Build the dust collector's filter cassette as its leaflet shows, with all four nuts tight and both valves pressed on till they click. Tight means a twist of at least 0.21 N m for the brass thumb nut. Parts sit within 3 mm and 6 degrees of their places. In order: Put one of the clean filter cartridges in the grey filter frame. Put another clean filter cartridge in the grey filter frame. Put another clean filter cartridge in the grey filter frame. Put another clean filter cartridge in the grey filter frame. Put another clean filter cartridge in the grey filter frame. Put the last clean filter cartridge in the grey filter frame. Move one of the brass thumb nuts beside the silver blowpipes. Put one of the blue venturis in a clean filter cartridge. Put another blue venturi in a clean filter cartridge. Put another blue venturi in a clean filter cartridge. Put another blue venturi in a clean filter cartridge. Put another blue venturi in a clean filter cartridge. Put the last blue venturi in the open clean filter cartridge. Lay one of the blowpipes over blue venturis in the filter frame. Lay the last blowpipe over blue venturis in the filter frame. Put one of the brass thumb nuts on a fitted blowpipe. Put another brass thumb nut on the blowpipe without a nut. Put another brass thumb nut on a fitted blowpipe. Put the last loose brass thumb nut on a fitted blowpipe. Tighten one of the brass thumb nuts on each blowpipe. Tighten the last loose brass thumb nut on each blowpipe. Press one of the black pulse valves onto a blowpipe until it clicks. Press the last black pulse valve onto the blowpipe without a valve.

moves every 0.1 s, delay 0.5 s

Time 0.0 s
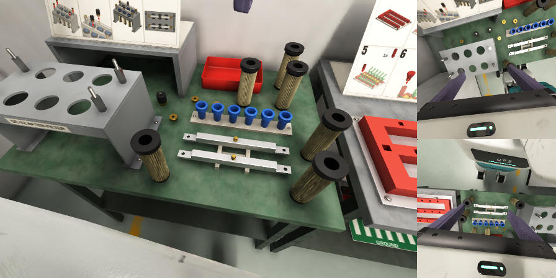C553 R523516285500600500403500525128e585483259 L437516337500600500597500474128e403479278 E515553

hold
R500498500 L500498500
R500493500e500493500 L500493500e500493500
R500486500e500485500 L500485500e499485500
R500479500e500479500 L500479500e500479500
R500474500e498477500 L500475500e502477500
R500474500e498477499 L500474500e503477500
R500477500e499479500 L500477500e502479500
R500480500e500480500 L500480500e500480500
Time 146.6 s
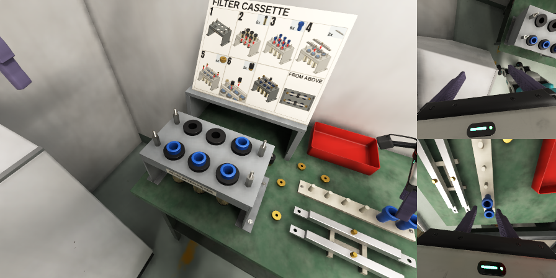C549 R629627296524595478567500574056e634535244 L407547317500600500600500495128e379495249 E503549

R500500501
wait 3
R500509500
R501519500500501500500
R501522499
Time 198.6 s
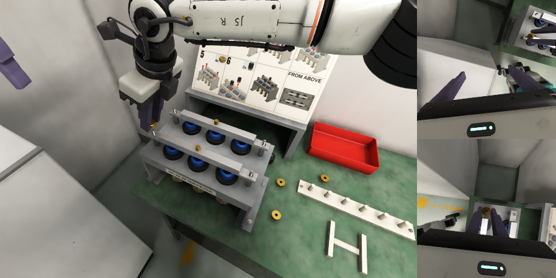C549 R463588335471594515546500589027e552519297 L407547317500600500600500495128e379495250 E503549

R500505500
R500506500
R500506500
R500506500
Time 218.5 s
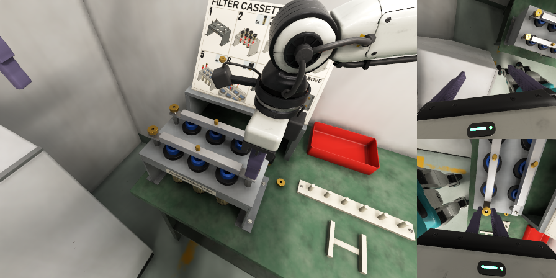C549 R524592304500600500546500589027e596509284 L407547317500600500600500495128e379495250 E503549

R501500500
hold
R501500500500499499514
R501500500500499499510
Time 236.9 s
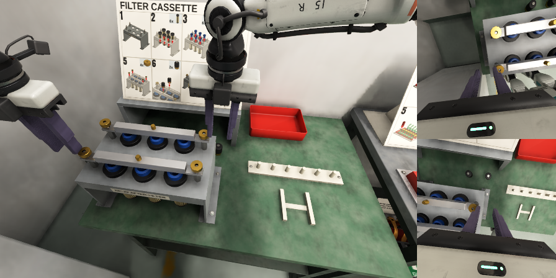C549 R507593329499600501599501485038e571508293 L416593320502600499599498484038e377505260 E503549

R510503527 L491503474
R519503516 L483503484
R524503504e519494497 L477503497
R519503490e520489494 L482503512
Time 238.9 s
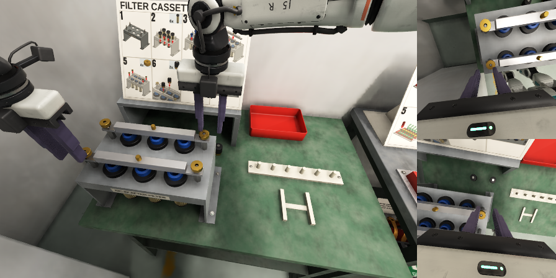C549 R502593336499600500599501485038e564512295 L420593313501600501599499485038e375504256 E503549

R476503497 L522503502
R481503512 L517503487
R491503523 L507503477
R502504528 L497503473
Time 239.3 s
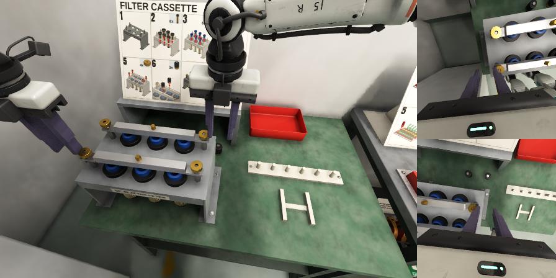C549 R507593329500600501599501485037e571508293 L416593320501600500599499485038e377504260 E503549

R510504527 L490503474e482511478
R520503516 L483503485e483514481
R526503504 L478503497e488513488
R520503490 L482503511
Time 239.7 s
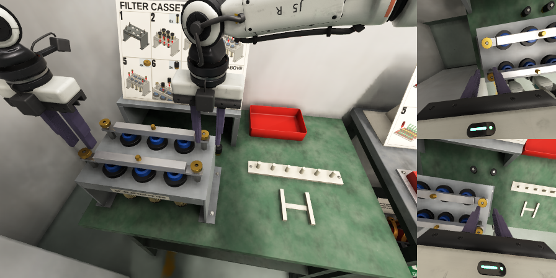C549 R499593327500600500599500485037e565509294 L424593322501600500599499485037e382501265 E503549

R511503479e514488493 L490503522
R500503474e505488494 L499503527
R492503475e498492497 L508503526
R482503486e487498501 L517503515
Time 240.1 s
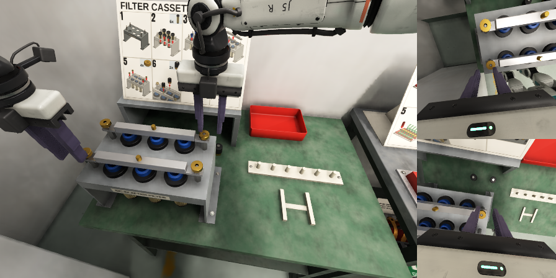C549 R502593336499600500599501485038e564512295 L420594313501600501599499485038e375504256 E503549

R477503498e478503504 L522503502
R483503512 L515503487
R495503520 L504503478
R501503517 L499503483
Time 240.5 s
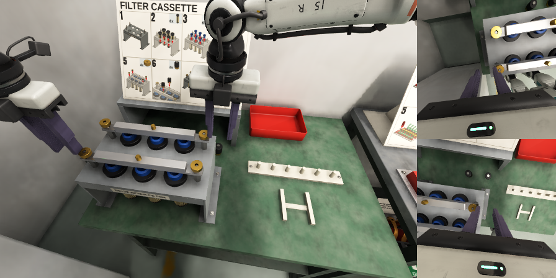C549 R507593329499600501599501485037e571508293 L416593320502600499599498484038e377504260 E503549

R502503508
L500503497
R501503503
R501503505 L499503496
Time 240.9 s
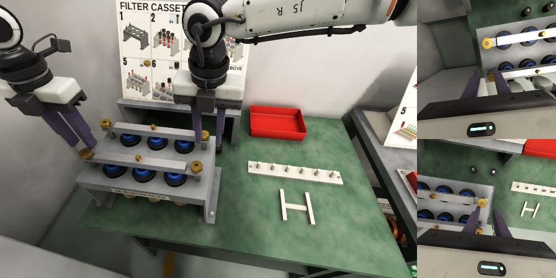C549 R500594327500600500599500485037e565508294 L423594322501600500599499485038e381501265 E503549

R503503514 L497503488
R507503521 L493503480
R515503516 L484504484
R522503505 L478503496
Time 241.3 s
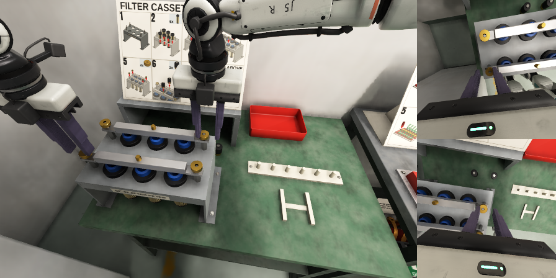C549 R500594331499600500599501485037e563510294 L423594318501600501599499485037e379502262 E503549

R519503491 L482503511
R510503480 L491503522
R500503474 L499503527
R492503474 L507503525
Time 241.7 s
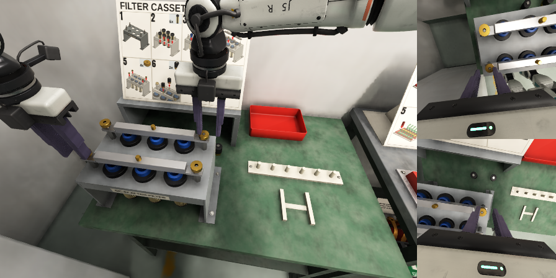C549 R501594335500600499599500486037e563512295 L422594314501600501599499485038e377503258 E503549

R482503485 L517503514
R476503497 L523503502
R481503511 L517503487
R492503523 L507503476
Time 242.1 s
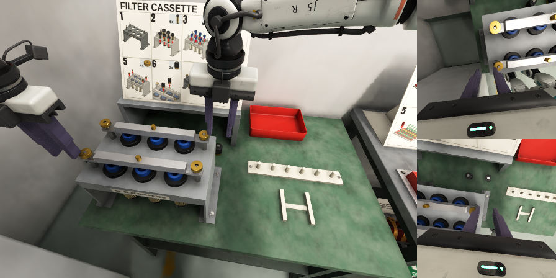C549 R507594332499600501599501485038e570510293 L416594318501600500599499485038e376505258 E503549

R503503528 L499503470
R511503526 L491504472
R518503515 L482503483
R523503504 L476503495
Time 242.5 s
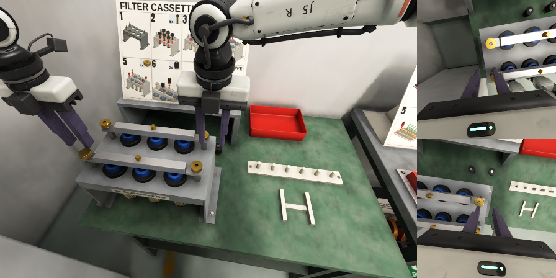C549 R501594326500600501599500485037e566508293 L422594324501600500599499485037e382501265 E503549

R519503491 L480503511
R510503479e515488493 L489503522
R499503475 L499503528
R492503475 L507503528
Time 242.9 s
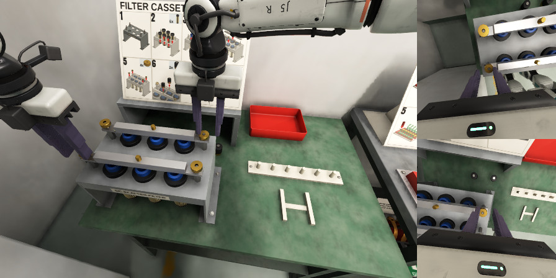C549 R500594335500600500599500485037e563512295 L422594315501600502599499485038e377503258 E503549

R482503485 L517503518
R476503498 L523503504
R481503513 L516503489
R492503523 L506503480
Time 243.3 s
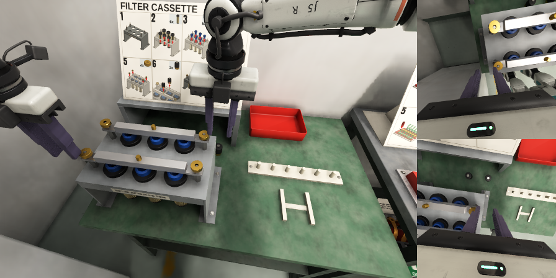C549 R507594332499600501599501485038e570509294 L416594317502600499599498484038e376505258 E503549

R503503528 L500503483
R510503527
R519503518
R525503505
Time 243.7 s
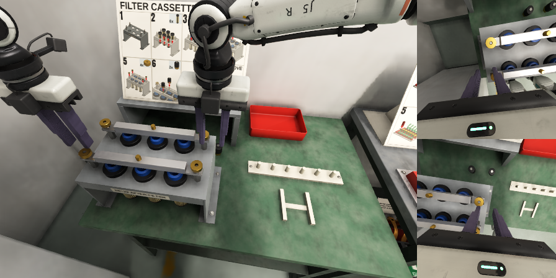C549 R501594326500600501599500485037e566508293 L422594324500600500599500485036e382501265 E503549

R521503490
R513503479 L499503498
R501503472
R491503472
